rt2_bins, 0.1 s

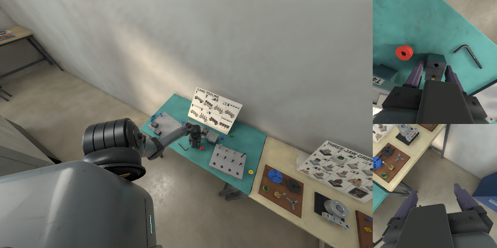R 531 -294 1162, 61 -11 -79, -4 -99 11, 94. L 353 497 895, 0 0 -100, -91 42 0, 56. Base. Head 76 56. Camera 177 69 1857, 14 55 -83, 97 -24 0

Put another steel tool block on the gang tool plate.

0 128 128 128 128 128 128 0 128 128 128 128 128 128 212 128 128 128 128 128
